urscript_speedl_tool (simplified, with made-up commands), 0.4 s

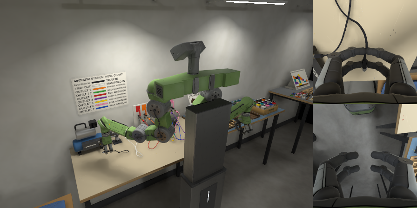R 657 787 1260, 0 100 0, -41 0 91, 25, tips 18 -21 131, 18 21 130, -18 21 131, -18 -21 131. L -390 877 1166, 0 100 0, 41 0 -91, 0, tips 18 8 130, 18 -5 130, -18 -12 129, -18 12 129. Base. Camera 982, -1 39 92, 100 3 0

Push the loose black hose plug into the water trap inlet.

right: speedl(in_tool([0.000, 0.001, 0.000, 0.00, 0.00, 0.00]), a=5)
right: rq_move(204)
right: set_thumb([0.000, 0.000, 0.000])
right: set_index([0.000, 0.000, 0.000])
right: set_middle([0.000, 0.000, 0.000])
right: set_ring([0.000, 0.000, 0.000])
left: speedl(in_tool([0.090, -0.094, -0.070, -0.01, 0.01, 1.57]), a=5)
left: rq_move(255)
left: set_thumb([0.000, 0.000, 0.000])
left: set_index([0.000, 0.000, 0.000])
left: set_middle([0.000, 0.000, 0.000])
left: set_ring([0.000, 0.000, 0.000])
set_base([0.000, 0.000, 0.000])
